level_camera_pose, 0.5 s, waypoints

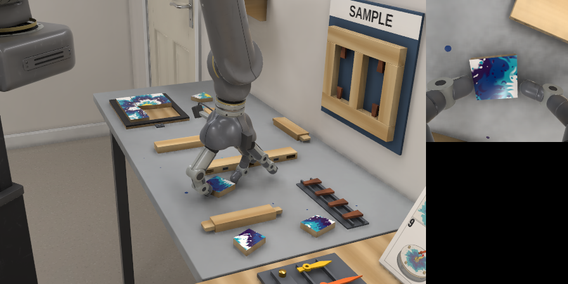R 18 519 961, -8 99 11, 77 -1 64, 56, tips 0 -41 165, 30 122 159, 0 39 166, -30 125 157. Base. Camera 1355, 0 40 92, 100 0 0
R505630490492599511577499564056t500500500i500500500m500500500r500500500 B500500500

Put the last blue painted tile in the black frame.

R505630490492599511577499564043t500506493i500503497m500492493
